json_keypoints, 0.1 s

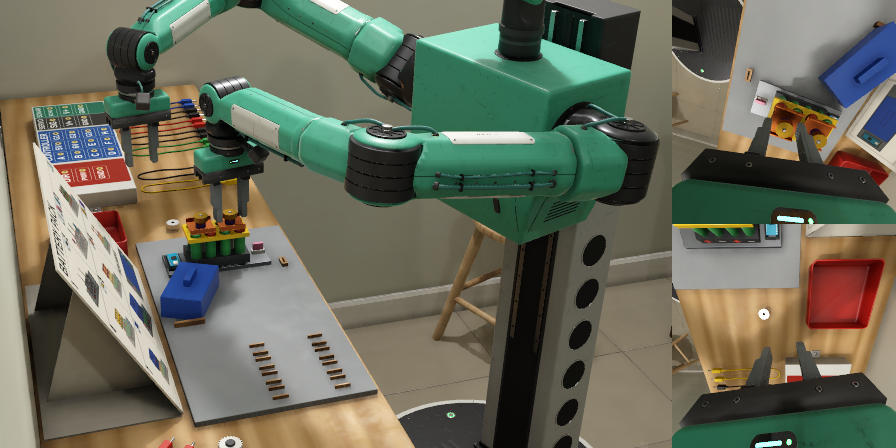R 547 -455 992, -1 1 -100, 99 -14 -1, 36. L 489 -233 957, -1 0 -100, 99 -13 -1, 36. Camera 1294 1138 1767, -53 -71 -46, -81 59 3
{"right": {"points": [548.3, -456.7, 1111.7, 519.5, -451.4, 991.9, 575.2, -459.2, 991.4]}, "left": {"points": [490.5, -233.1, 1077.5, 516.7, -236.4, 957.2, 461.6, -229.4, 957.8]}}

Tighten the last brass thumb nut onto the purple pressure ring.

{"right": {"points": [548.3, -456.7, 1111.8, 519.4, -451.4, 992.0, 575.1, -459.2, 991.5]}, "left": {"points": [491.3, -233.3, 1078.4, 517.3, -230.0, 958.1, 462.2, -236.7, 958.8]}}
